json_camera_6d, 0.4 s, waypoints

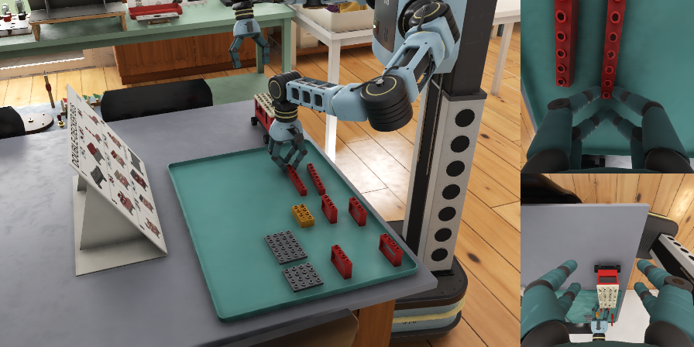R -30 -363 1725, 14 97 21, 95 -19 25, 80, tips 19 -48 131, 19 48 131, -19 48 131, -19 -48 131. L 70 -29 1429, 3 85 53, -93 21 -29, 10, tips 19 12 130, 19 -14 131, -19 -7 130, -19 4 130. Base. Camera 1510, -3 -85 -52
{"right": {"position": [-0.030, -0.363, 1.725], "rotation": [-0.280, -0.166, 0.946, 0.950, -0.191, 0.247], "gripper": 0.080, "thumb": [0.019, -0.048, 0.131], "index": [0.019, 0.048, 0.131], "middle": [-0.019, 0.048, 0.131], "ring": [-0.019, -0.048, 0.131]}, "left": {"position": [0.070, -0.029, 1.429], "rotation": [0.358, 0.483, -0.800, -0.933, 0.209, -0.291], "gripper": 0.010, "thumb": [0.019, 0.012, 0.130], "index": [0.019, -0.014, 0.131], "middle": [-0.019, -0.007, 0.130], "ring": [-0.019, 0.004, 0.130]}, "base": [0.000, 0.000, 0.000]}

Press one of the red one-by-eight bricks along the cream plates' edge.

{"right": {"position": [-0.029, -0.363, 1.725], "rotation": [-0.280, -0.166, 0.946, 0.950, -0.192, 0.247], "gripper": 0.080, "thumb": [0.019, -0.049, 0.131], "index": [0.019, 0.048, 0.131], "middle": [-0.019, 0.048, 0.131], "ring": [-0.019, -0.047, 0.131]}, "left": {"position": [0.068, -0.028, 1.428], "rotation": [0.347, 0.484, -0.803, -0.937, 0.206, -0.281], "gripper": 0.000, "thumb": [0.019, 0.005, 0.128], "index": [0.019, -0.001, 0.126], "middle": [-0.019, 0.004, 0.125], "ring": [-0.019, -0.007, 0.125]}, "base": [0.000, 0.000, 0.000]}
